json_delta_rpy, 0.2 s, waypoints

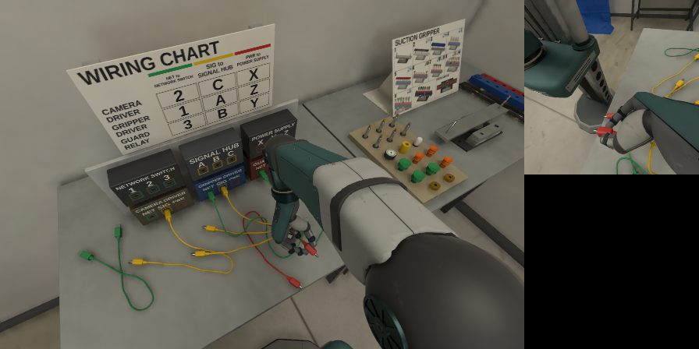R 167 380 134, 50 -56 -66, -83 -9 -56, 2, tips 14 37 124, 16 61 126, 7 45 63. Base. Head 63 53. Camera -26 239 692, 28 54 -80, 89 -45 0

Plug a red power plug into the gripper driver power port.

{"arm": {"position": {"x": 0.1, "y": 0.7, "z": 8.0}, "rotation": {"roll": 3.1, "pitch": -4.1, "yaw": -7.1}, "grip": 0.00, "thumb": {"thumb_x": 4.5, "thumb_y": 18.4, "thumb_z": -7.1}, "index": {"index_x": 2.2, "index_y": -18.2, "index_z": -6.9}, "middle": {"middle_x": 0.0, "middle_y": 0.0, "middle_z": -0.1}}}
